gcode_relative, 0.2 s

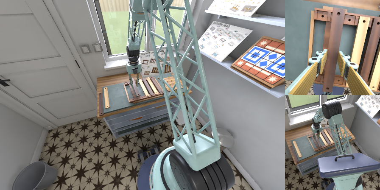R 777 30 106, 0 2 -100, 0 -100 -2, 35. Camera 55 185 749, 64 -21 -74, -32 -95 0

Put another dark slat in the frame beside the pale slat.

G91 G1 X-0.1 Y-29.2 Z-7.5 A0.0 B0.0 C0.0 S0.0
